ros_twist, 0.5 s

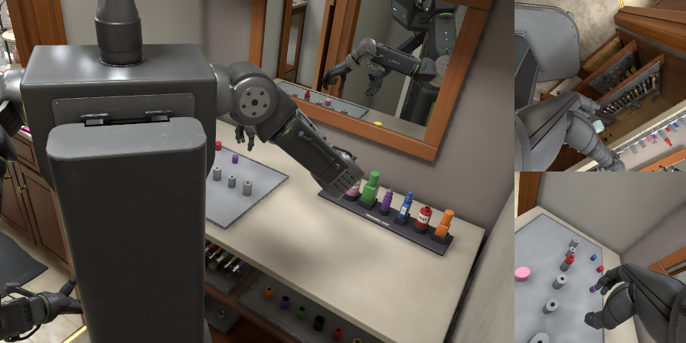R 450 -332 969, 0 1 -100, 97 25 0, 38, tips 12 14 105, 20 64 106, 5 64 105, -8 34 56, -18 33 50. L 146 114 815, 64 -73 22, -5 25 97, 81, tips 13 10 103, 18 -89 104, 3 -90 105, -11 -90 102, -24 -88 86. Base. Camera -620 -2 1621, 78 -28 -56, -28 -96 8

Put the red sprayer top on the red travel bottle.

right_twist: {linear: {x: 0.104, y: 0.169, z: -0.060}, angular: {x: -0.03, y: 0.00, z: 0.28}}
right_gripper: {position: 0.038}
right_thumb: {thumb_x: 0.000, thumb_y: 0.000, thumb_z: 0.000}
right_index: {index_x: 0.000, index_y: 0.000, index_z: 0.000}
right_middle: {middle_x: 0.000, middle_y: 0.000, middle_z: 0.000}
right_ring: {ring_x: 0.000, ring_y: 0.000, ring_z: 0.000}
right_little: {little_x: 0.000, little_y: 0.000, little_z: 0.000}
left_twist: {linear: {x: 0.001, y: 0.001, z: 0.000}, angular: {x: 0.00, y: 0.00, z: 0.00}}
left_gripper: {position: 0.081}
left_thumb: {thumb_x: 0.000, thumb_y: 0.000, thumb_z: 0.000}
left_index: {index_x: 0.000, index_y: 0.000, index_z: 0.000}
left_middle: {middle_x: 0.000, middle_y: 0.000, middle_z: 0.000}
left_ring: {ring_x: 0.000, ring_y: 0.000, ring_z: 0.000}
left_little: {little_x: 0.000, little_y: 0.000, little_z: 0.000}
cmd_vel: {linear: {x: 0.000, y: 0.000}, angular: {z: 0.000}}
